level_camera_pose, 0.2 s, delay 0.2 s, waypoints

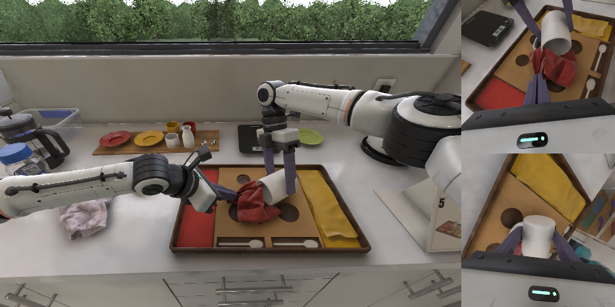R 148 407 358, 16 90 -40, 39 -43 -81, 77. L 1 427 335, 57 73 38, 57 -2 -82, 2. Base. Head -3 39. Camera 464, 0 63 78, 100 0 0
R537602340516590460539457419077 L500607334557573538557498418002 B500500500 E500500

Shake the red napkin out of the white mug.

R537602340517590461537457418068 L504608335556573539558499419000 E497501
